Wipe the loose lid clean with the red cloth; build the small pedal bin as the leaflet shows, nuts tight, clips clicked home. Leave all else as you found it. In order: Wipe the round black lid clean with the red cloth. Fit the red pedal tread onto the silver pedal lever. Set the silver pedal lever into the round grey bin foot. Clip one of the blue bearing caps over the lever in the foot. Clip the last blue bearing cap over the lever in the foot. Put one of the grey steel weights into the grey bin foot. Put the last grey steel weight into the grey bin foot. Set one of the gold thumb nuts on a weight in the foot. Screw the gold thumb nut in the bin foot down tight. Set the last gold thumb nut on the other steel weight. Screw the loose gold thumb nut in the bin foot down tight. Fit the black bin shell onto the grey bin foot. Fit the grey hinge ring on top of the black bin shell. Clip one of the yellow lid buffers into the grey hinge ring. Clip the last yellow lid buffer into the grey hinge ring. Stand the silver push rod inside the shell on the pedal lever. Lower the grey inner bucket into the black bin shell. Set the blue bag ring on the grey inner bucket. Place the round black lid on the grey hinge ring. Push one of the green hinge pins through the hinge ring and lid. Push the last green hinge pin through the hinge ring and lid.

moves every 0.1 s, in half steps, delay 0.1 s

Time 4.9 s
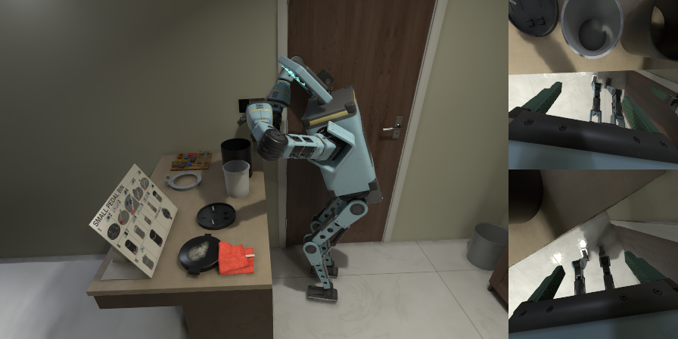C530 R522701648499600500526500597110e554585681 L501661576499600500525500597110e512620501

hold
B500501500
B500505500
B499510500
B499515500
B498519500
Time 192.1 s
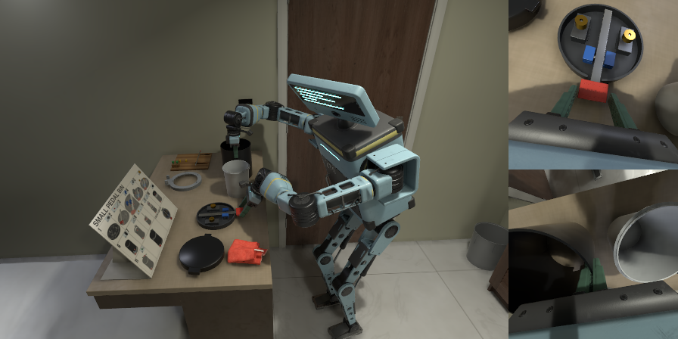C530 R469683603499600500503500400002e522641658 L476716528442581497494499600058e537665459

R497450500 L503418490e498450486
R491446498 L506394472e501440468
R474452495 L512394447e511444446
R445442486 L516394425e524444428
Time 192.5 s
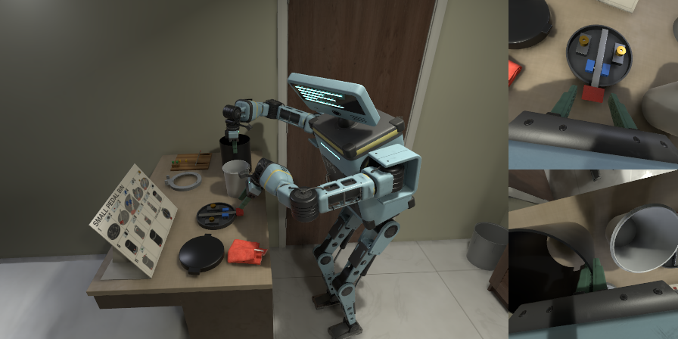C530 R468675603500600499503499400002e521638657 L477701526441581497494499600058e537656456

R437448481503500500500 L522408407e535452416
R446460482 L524418398501500498500e543460412
R464478488 L523422395e551464416
R485490496 L525422396e556462422
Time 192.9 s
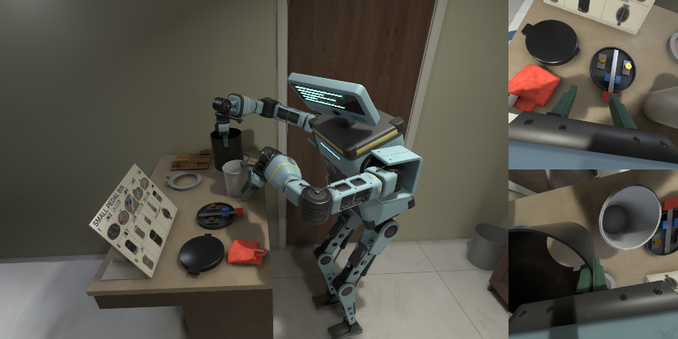C530 R456664599500600499503499400002e514632646 L481680507441581497494499600058e544645439

L525420396
L526424395
L525422394
L523422395
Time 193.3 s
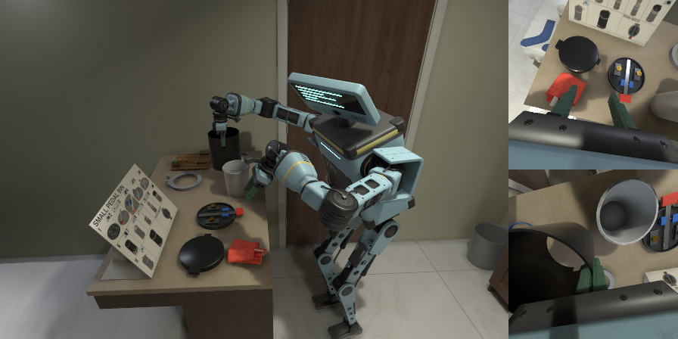C530 R454663599500600499503499400002e513631644 L487662484441581497494499600058e558638422

L522426407
L518440426
L510460453e528484483
L503484480e512488494
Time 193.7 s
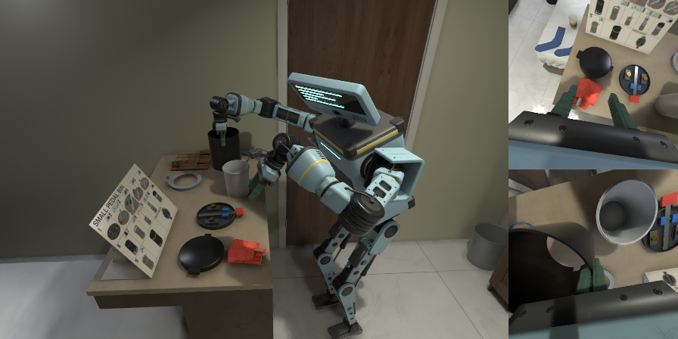C530 R454663599500600499503499400002e513631644 L492647464441581497494499600058e570634412

L500496497
hold
hold
hold
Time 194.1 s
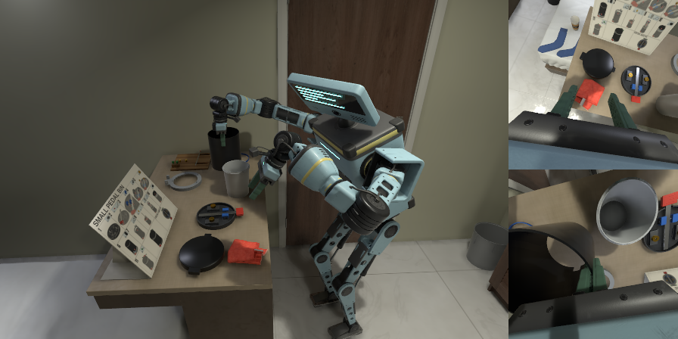C530 R454663599500600500503500400002e513631644 L492645462442581497493499600058e571632412

B501499500
B507495500
B519487500
B532479500
B540474501
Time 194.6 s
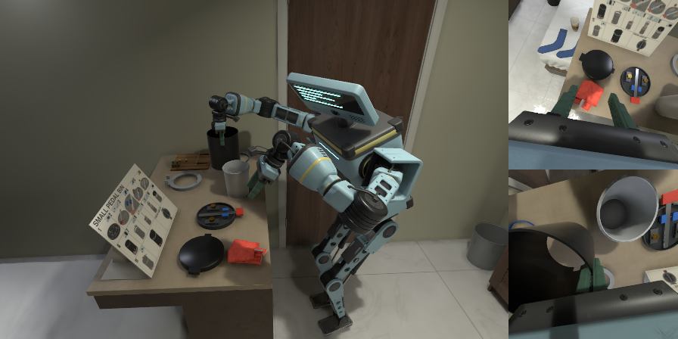C530 R452662600499600500503500400002e509631646 L490644462441581497493499600058e567632413

B542472501
B539474501
B531480500
B518488500
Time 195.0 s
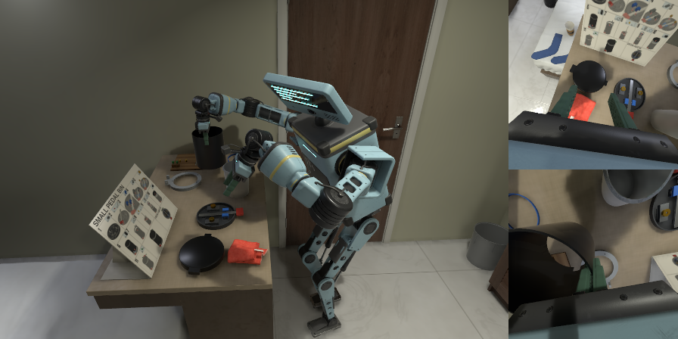C530 R429664607500600499503499400002e489632652 L467645469442581496493499600058e547632420

hold
R510492497
hold
hold
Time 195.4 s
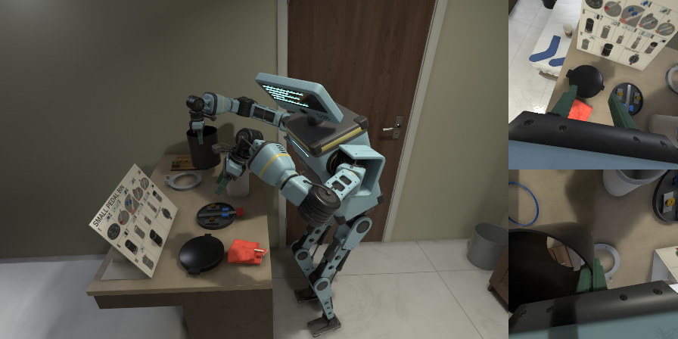C530 R425663608500600499503499400002e483631654 L463645471442581496493499600058e542632421

hold
hold
hold
hold
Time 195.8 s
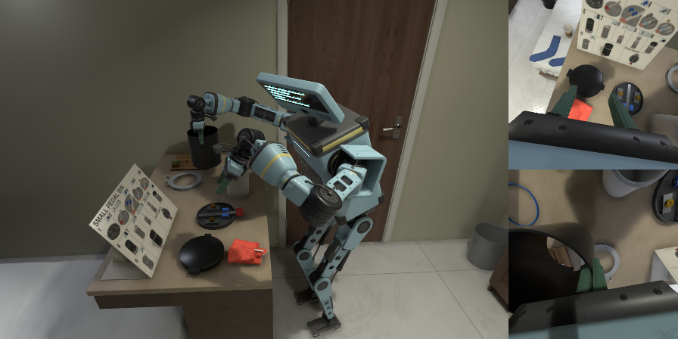C530 R425663608500600499503499400002e484631654 L463645471442581496493499600058e542632421

R506498482502480501500 L500500500500500500460
R512500464502458501500 L500500500500500500460
R520500447503440500500 L500502500500500500460
R523498440501428498500 L501500498500500500460
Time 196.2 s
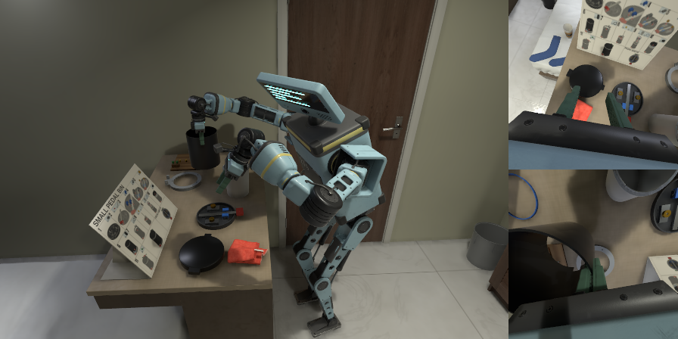C530 R426663605499600500519500402002e483632653 L463645471442581496493499600041e542632421

R521498438501424498500
R520498443501422498500e491492476
R519494444502422501500e494478475
R520492447502422501500e494482475
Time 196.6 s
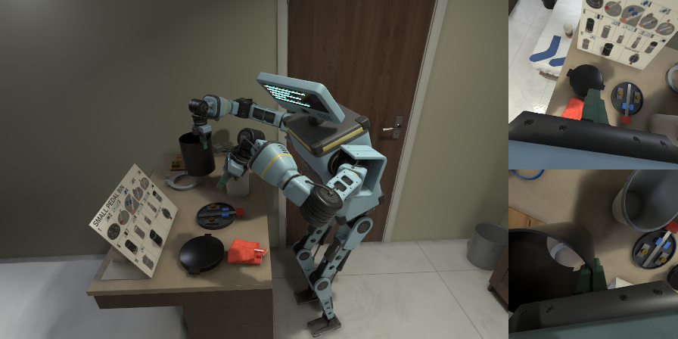C530 R431663591501600500569499428002e480631647 L463645471442581496493499600000e542632421

R519490444502422501500e492488471
R517494448502422501500e488496469
R517490448500420500500e488496466
R518492449500420500500e491492468
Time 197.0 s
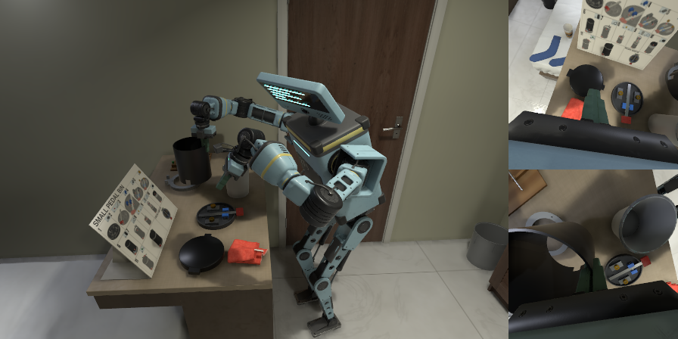C530 R435662580500600500598500479002e478628640 L463645471441581496493499600000e542632421

R517488448500422503500e495476466
R516488449500422503500e497478468 L499500504501500498500
R516490449502422501500e493488462 L488504526501500488500
R515488446500422500500 L475502554501500478500
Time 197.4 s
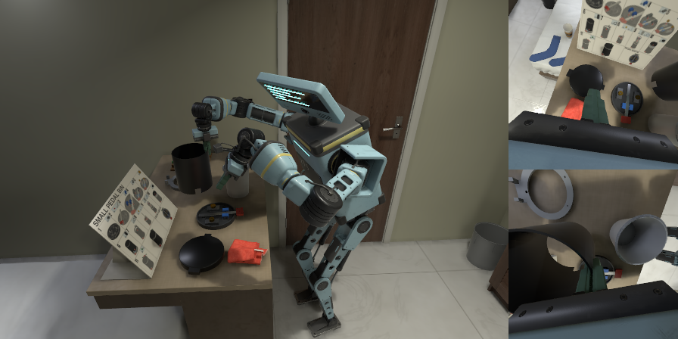C530 R439660568500600500592500539002e476625633 L463645471442581497493499600000e542632421

R515490446499422502500 L465500581502502464500
R515490446499422502500e497486460 L461496596504502455500
R515500446499426502500e500482463 L464508598503500452500e415464621
R516504449499430502500e499492464 L469518592502500454500e429464625
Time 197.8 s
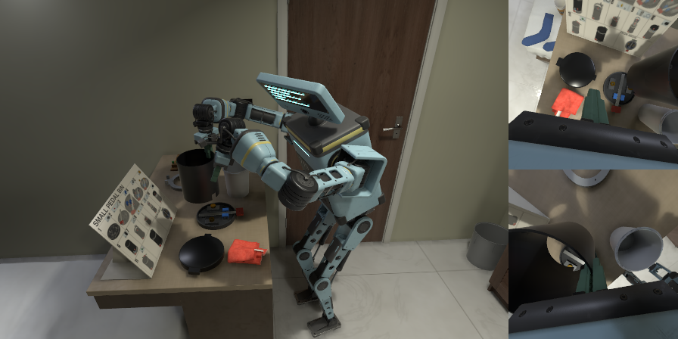C530 R442658556500600501554499584002e475623623 L456645487464593499494499600000e525626438

R512520457499432502500e495510474 L473534577503500460500e446482612
R508540469499434502500e493524482 L477548560504500465500e462496591
R504552481499452502500e492528494 L486554535504500478500e476506552
R502550491497476500500e493524502 L495548514
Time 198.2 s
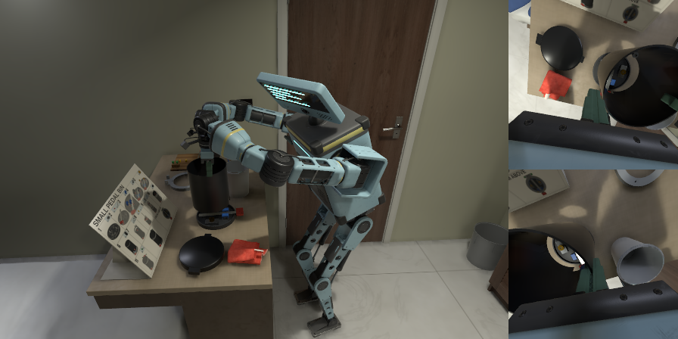C530 R445663547499600501504499600002e473625617 L450652504495600500493499600000e513622463

R502534497 L500532500500500500500
R503510500
R502502501
R500500500498500499500
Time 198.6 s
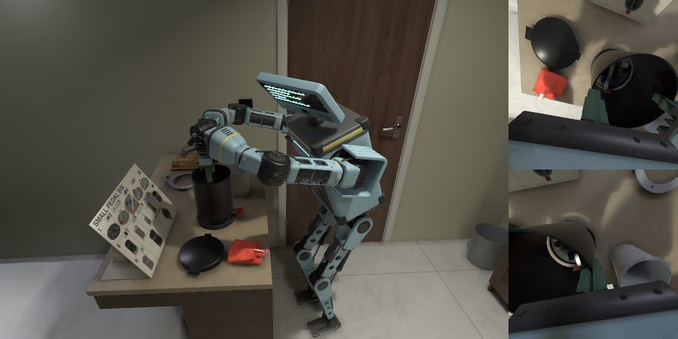C530 R445671546499600501493499600002e473628617 L449659505499600501493499600000e511624464

hold
hold
R500496500
hold
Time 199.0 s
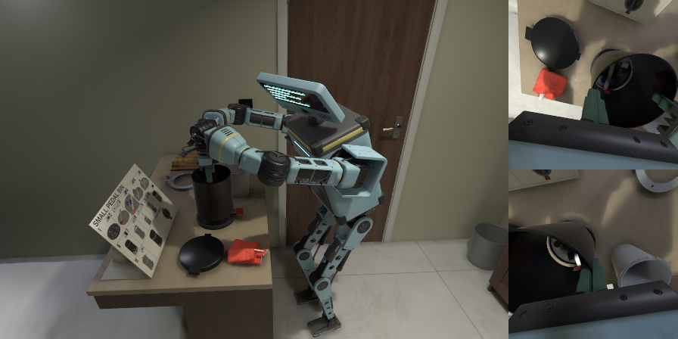C530 R445671546500600501493499600002e473629617 L449659505499600501493499600000e512624464

R500496500
R500496500
hold
R500498500498498499500
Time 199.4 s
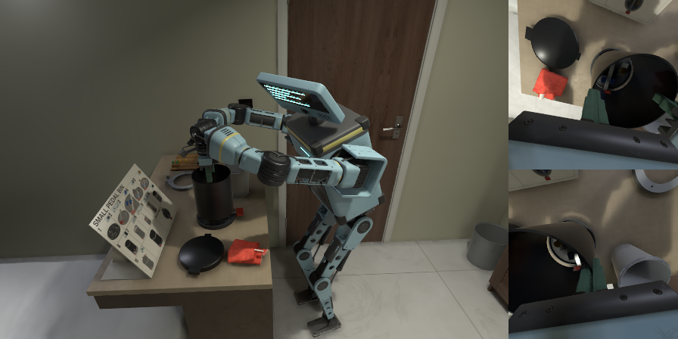C530 R445671546500600500493500600002e473628617 L449659505499600501493499600000e512624464

hold
R500502500 L500502500
R497512500497498500500 L498514499
R494522501 L494526498497502500500
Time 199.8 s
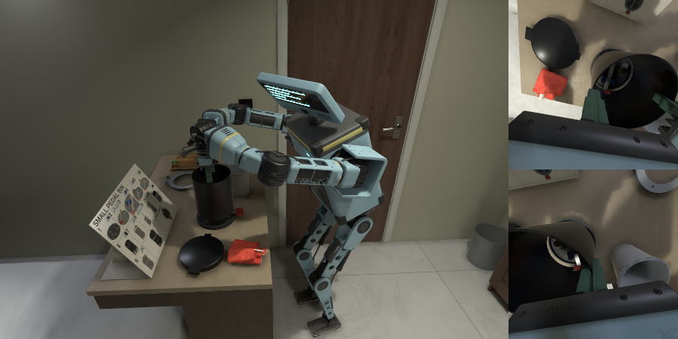C530 R445671546500600500492500600002e473629617 L449659505498600501493499600000e512624464

R496526499498498499500 L494528498
R498520499 L496522499
R498510499 L498512499
hold
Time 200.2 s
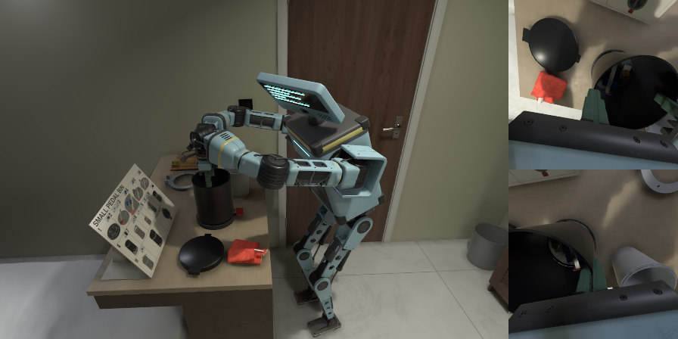C530 R444677546500600500491500600002e472632618 L448665505498600500494500600000e511627464

R501498498
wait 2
R500498500 L500500500
hold
R500500500
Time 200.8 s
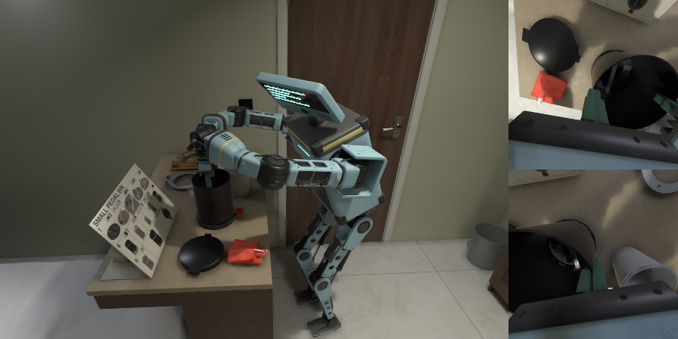C530 R444677546500600500491500600002e472632618 L448665505498600500494500600000e511627464

hold
hold
hold
R501502498 L500506500500502500500
R500506500497502500500 L500510500
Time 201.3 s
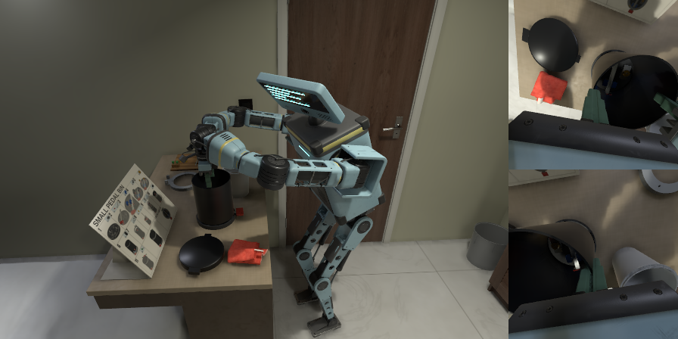C530 R444677546500600500491500600002e472632618 L448665505498600500495500600000e511627464

R500508500 L500512500
R500508500 L500512500
R503510500 L502514501
R503512500 L500514503
